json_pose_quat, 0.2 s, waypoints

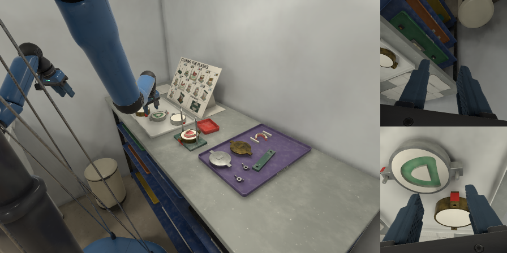R 615 -102 76, 34 19 -92, -75 65 -14, 57. L 418 217 249, 42 0 -91, 2 100 1, 38. Base. Camera -365 -518 580, 84 17 -52, 16 -99 -6
{"right": {"position": [0.615, -0.102, 0.076], "rotation": [0.201, -0.420, 0.885, 0.015], "gripper": 0.057}, "left": {"position": [0.418, 0.217, 0.249], "rotation": [0.214, 0.011, 0.977, 0.002], "gripper": 0.038}, "base": [0.000, 0.000, 0.000]}

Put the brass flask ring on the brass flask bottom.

{"right": {"position": [0.627, -0.076, 0.078], "rotation": [0.202, -0.373, 0.903, 0.064], "gripper": 0.053}, "left": {"position": [0.417, 0.217, 0.250]}}
